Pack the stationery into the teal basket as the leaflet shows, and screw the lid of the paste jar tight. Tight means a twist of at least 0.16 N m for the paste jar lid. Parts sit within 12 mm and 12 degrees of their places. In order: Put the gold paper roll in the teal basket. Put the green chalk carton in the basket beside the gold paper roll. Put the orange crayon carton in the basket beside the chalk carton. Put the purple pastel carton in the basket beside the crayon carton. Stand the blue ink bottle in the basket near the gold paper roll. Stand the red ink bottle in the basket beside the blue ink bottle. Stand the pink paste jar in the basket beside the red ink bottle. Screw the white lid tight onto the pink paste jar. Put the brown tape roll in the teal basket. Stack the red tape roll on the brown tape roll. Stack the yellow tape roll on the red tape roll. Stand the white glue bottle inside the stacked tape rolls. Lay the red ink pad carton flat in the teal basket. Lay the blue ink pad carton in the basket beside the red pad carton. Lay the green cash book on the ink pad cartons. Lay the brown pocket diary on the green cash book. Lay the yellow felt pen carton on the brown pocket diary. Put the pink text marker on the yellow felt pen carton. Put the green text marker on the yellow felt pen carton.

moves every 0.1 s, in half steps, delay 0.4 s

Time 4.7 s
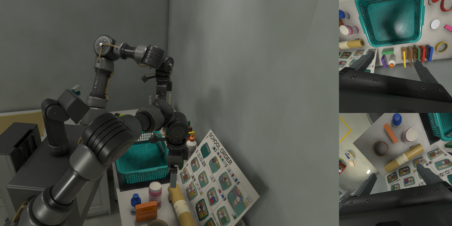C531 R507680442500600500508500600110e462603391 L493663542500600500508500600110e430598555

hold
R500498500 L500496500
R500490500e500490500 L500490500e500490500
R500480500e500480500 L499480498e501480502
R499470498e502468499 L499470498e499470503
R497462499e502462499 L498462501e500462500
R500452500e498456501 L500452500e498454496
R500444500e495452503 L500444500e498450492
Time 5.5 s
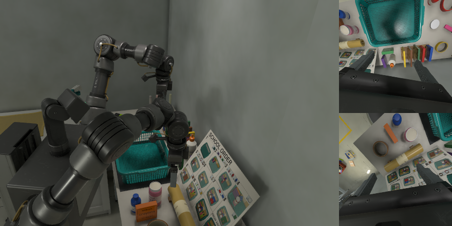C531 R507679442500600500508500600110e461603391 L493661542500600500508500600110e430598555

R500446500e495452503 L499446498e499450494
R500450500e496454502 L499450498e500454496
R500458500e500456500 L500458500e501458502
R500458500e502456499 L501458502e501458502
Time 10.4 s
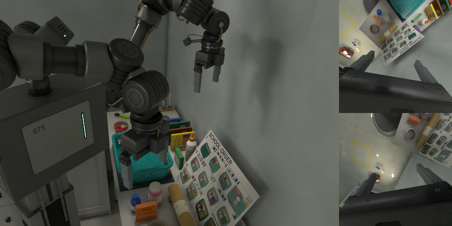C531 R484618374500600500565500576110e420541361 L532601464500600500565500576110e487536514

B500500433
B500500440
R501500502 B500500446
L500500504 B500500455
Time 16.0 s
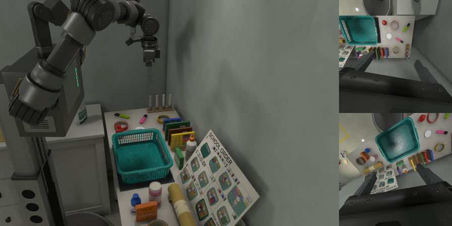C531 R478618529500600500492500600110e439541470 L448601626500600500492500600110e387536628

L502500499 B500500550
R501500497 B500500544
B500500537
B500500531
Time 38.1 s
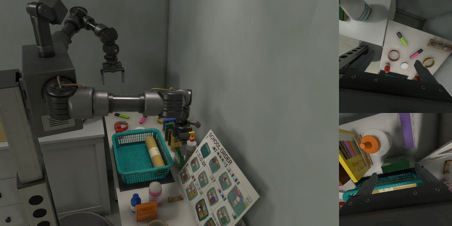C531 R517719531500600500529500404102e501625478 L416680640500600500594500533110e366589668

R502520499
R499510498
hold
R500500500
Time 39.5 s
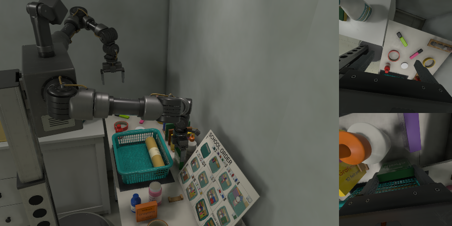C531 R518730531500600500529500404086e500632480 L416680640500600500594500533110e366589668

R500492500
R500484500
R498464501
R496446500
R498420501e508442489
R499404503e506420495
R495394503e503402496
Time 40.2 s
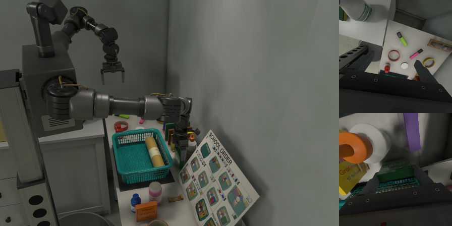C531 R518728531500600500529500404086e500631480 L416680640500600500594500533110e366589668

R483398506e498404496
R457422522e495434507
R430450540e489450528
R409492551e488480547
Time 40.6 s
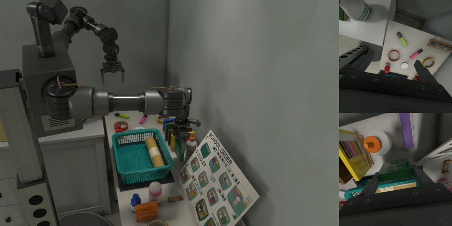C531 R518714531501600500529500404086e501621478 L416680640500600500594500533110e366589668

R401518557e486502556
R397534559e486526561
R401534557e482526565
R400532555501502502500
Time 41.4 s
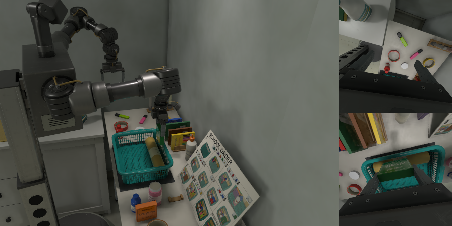C531 R489703547501600500529500404086e497608493 L416680640500600500594500533110e366589668

R483532511
R496516500
R499506498
hold
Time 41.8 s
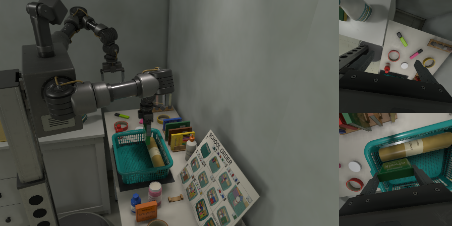C531 R474709556500600500528500404086e492615506 L416680640500600500594500533110e366589668

hold
hold
R500508500
R499518498
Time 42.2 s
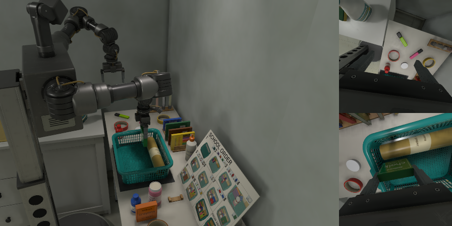C531 R470715558500600501528500404086e490619508 L416680640500600500594500533110e366589668

R499532498
R498540501
R500542504
R503538505
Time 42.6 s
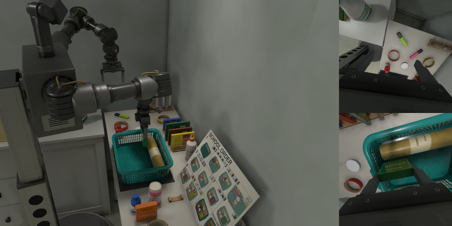C531 R470716558500600501528500404086e490619508 L416680640500600500594500533110e366589668

R504528504
R504520503
R504510503
R503506501
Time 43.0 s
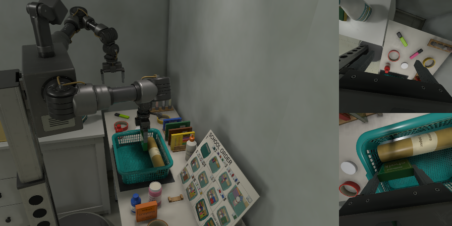C531 R469722558500600500528500404086e489625509 L416680640500600500594500533110e366589668

hold
hold
hold
R499500498500500500514
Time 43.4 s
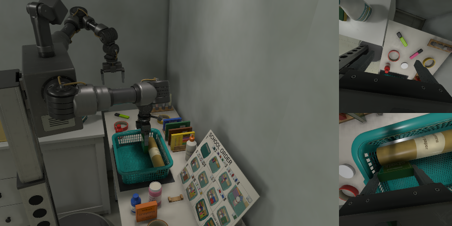C531 R470728559500600500528500404086e489629509 L416680640500600500594500533110e366589668

R499500498500500500506
hold
R500498500
hold
hold
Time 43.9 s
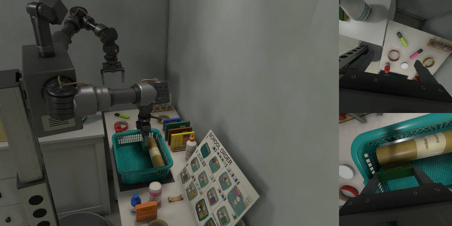C531 R470728559500600500528500404086e489629509 L416680640500600500594500533110e366589668

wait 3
R499492498
R501480497
R500458496
R501442488500504500500e512456487
R503446453500518500500e526456458
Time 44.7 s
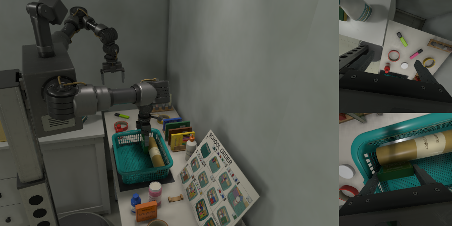C531 R470728559500600500528500404092e489629509 L416680640500600500594500533110e366589668

R509464412498534501500
R512482382498544501500
R514492368500548500500
R511496367500550500500
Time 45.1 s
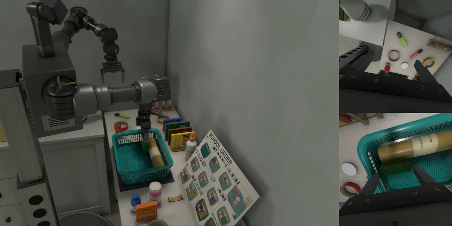C531 R470721558500600501527500404092e490623508 L416680640500600500594500533110e366589668

R509496368498550501500e530496377
R509496372499550503500e520494376
R512496373498550501500
R514494372498550501500
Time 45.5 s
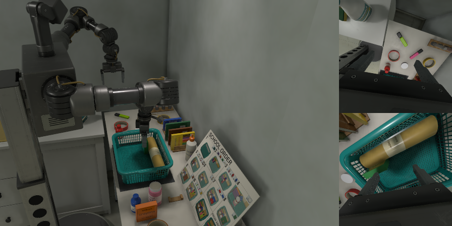C531 R473716537501600501500501400092e498620489 L416680640500600500594500533110e366589668

R513494370498550501500
R511496371500550500500
R507496373500548500500e468494357
R506494371500550500500e453488354
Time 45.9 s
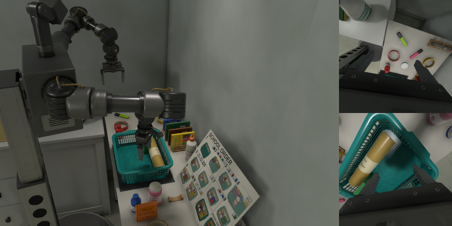C531 R474715514500600501469501405092e503620464 L416680640500600500594500533110e366589668

R507494373498550501500
R510496374498548501500
R511500376500548500500
R512504382500544500500
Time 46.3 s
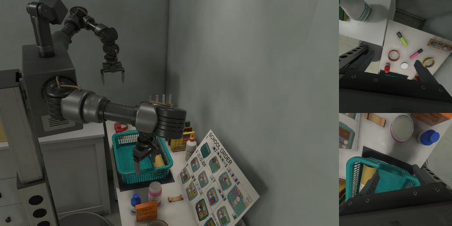C531 R477714485500600500434501424092e499619434 L416680640500600500594500533110e366589668

R509510399500538500500
R507520434497524499500
R503528471497510499500
R504520494
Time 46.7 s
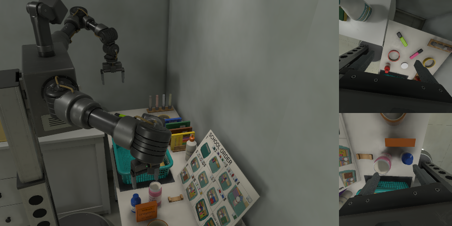C531 R479713462500600500415500448092e484618404 L416680640500600500594500533110e366589668

hold
R500500500500500500500
hold
hold
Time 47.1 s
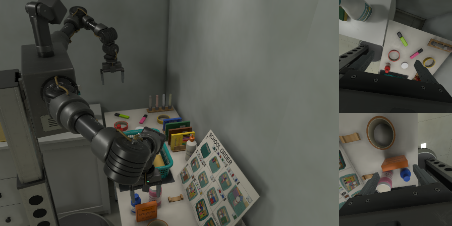C531 R480716444500600500405500468092e473620391 L415680640500600500594500533110e366589668

hold
R501508502500500500510
R500516504
R497530504
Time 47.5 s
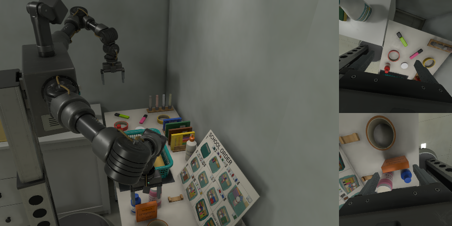C531 R481718444500600500405500469092e473620391 L416680640500600500594500533110e366589668

R496540502
R497544499
R500538500
R503524501e509504509
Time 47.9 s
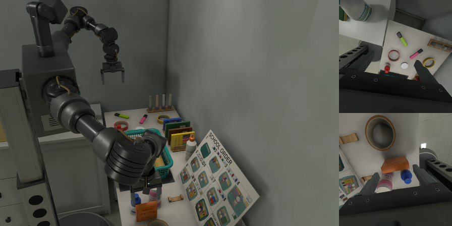C531 R481719444500600500405500469093e473621391 L416680640500600500594500533110e366589668

R500514500
hold
hold
hold
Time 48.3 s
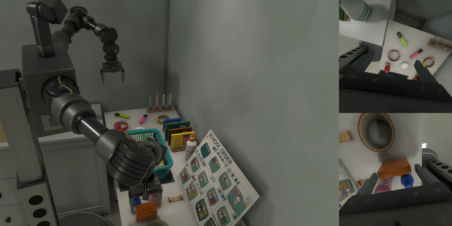C531 R480727444500600500405500469102e475624393 L416680640500600500594500533110e366589668

R500500500500500500474
hold
hold
hold
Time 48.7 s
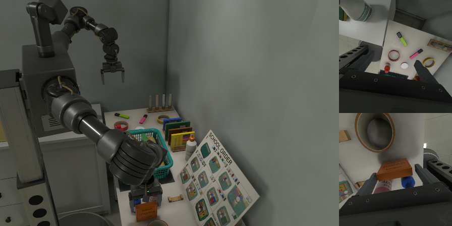C531 R480729444500600500405500469102e476624394 L416680640500600500594500533110e366589668

hold
hold
hold
hold
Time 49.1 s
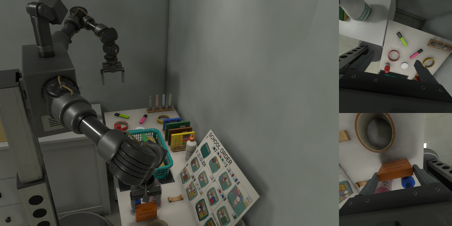C531 R480729444500600500405500469090e476624394 L416680640500600500594500533110e366589668

R500494500
R501484502
R501464502
R501444502
R501422502
R502406504
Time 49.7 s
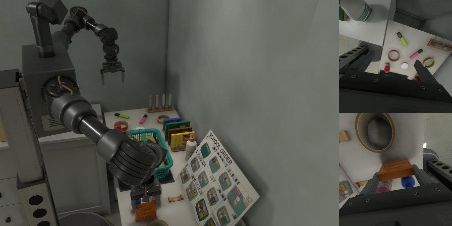C531 R480728444500600500405500469087e476624394 L416680640500600500594500533110e366589668

R501396506
R500394513500496500500
R503408541500484500500e526452529
R508428572498474501500e562430565
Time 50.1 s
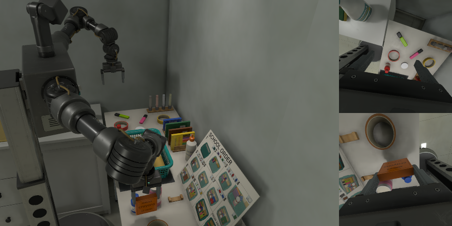C531 R481716445500600500405500469087e473620391 L416680640500600500594500533110e366589668

R512462599498466501500e585426605
R514490616498460501500e589448623
R511504620501458502500e579472628
R506506618501456502500e568484629 L500500500
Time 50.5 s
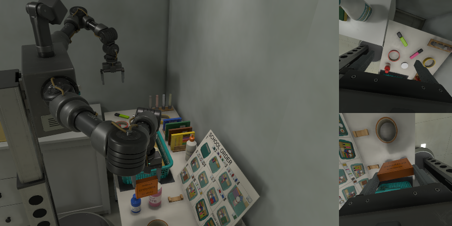C531 R481696450501600501407501462087e473613391 L416680640500600500594500533110e366589668

R500506614502456499500e554490629
R495506615502456499500e544494630
R492504616502456499500e533494627
R486504619502456499500e524498627
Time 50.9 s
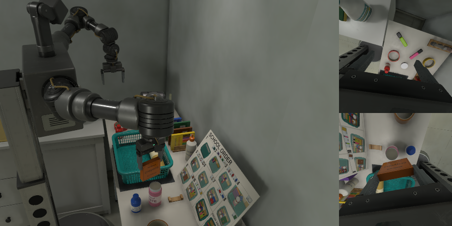C531 R483694470500600499419500441087e490602415 L416680641500600500594500533110e366589668

R483504621500454500500e517500630
R478506616500454500500e505502630
R474508612500454500500e500506619
R469508612503454501500e491506615
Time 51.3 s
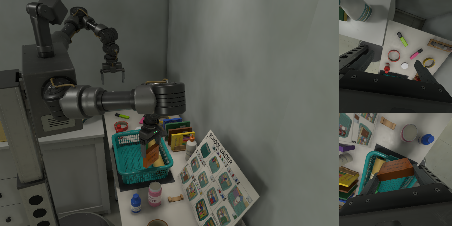C531 R482695496500600500444500417087e500600442 L416680640500600500594500533110e366589668

R468504610503454501500e484502609
R470502609502454499500e475498609
R466502609502454499500
R459506606500454500500
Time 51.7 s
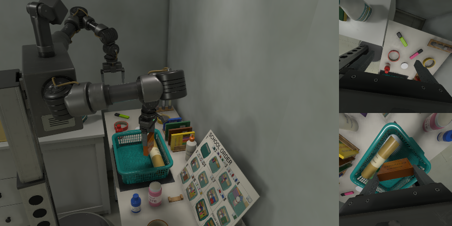C531 R479697517500600499470499405087e501601468 L416680640500600500594500533110e366589668

R456516594500458500500
R458524577502466499500
R475528544502480499500
R488528517502490499500
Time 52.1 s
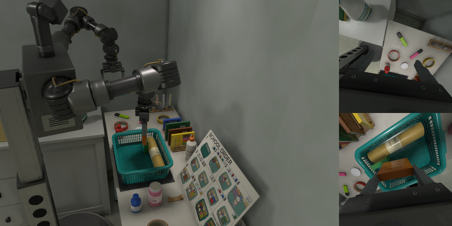C531 R471698543500600500507500400087e496601491 L416680640500600500594500533110e366589668

R498520501
hold
hold
hold
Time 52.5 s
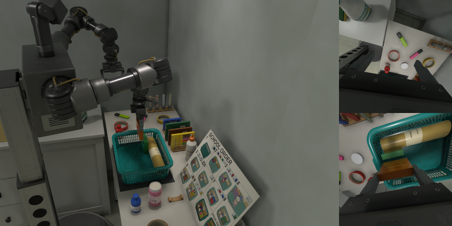C531 R464702556500600500527500404087e489605508 L416680641500600500594500533110e366589668

hold
R500506500
R502514499
R502530499
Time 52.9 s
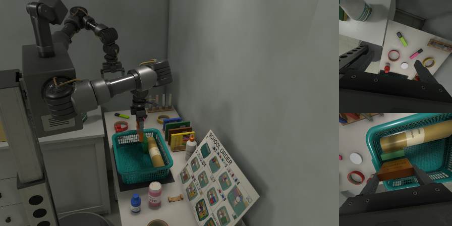C531 R464704556500600500528500404087e489607508 L416680640500600500594500533110e366589668

R501542502
R499554503
R500558504e493540513
R500556504e494536514
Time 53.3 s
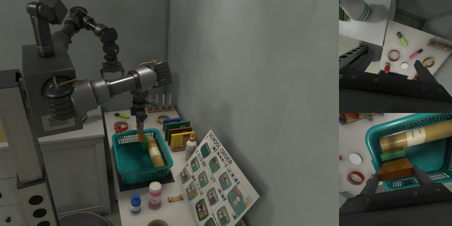C531 R464706556500600500528500404087e489608509 L416680640500600500594500533110e366589668

R502548499
R504540498
R504534498
R503524501
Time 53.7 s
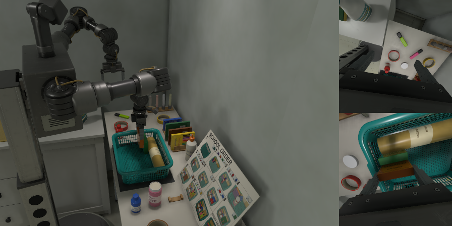C531 R464716557500600500528500404087e489616511 L416680640500600500594500533110e366589668

R501516502
R501510502
R500506500
hold
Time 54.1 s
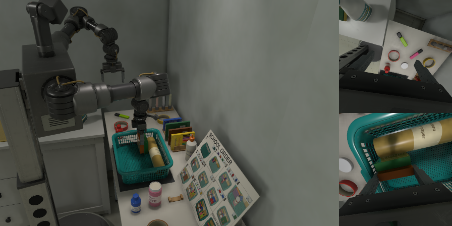C531 R465726557500600500528500404087e488622512 L416680640500600500594500533110e366589668

hold
hold
R500500500500500500514
R500500500500500500505
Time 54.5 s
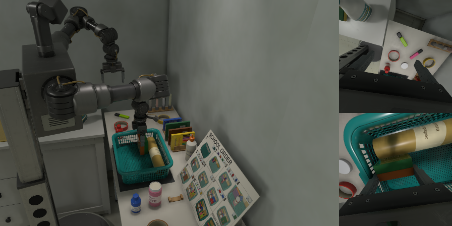C531 R465728557500600500528500404087e488624512 L416680640500600500594500533110e366589668

hold
hold
hold
hold
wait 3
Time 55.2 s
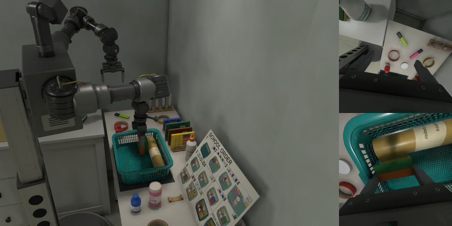C531 R465728557500600500528500404088e488624512 L416680640500600500594500533110e366589668

hold
R500490500
R500478500
R503456501
R508440498498496501500
R538436487497480499500
R570444474496460500500
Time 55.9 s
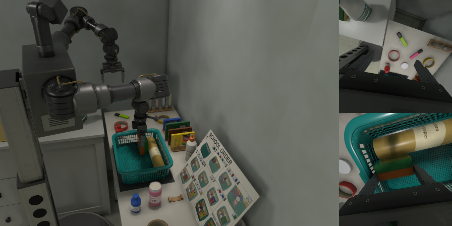C531 R465727557500600500528500404092e488624512 L416680640500600500594500533110e366589668

R594454464493448499500
R599464461493442499500
R598470459491440500500e511452468
R597470457492438502500e506452472
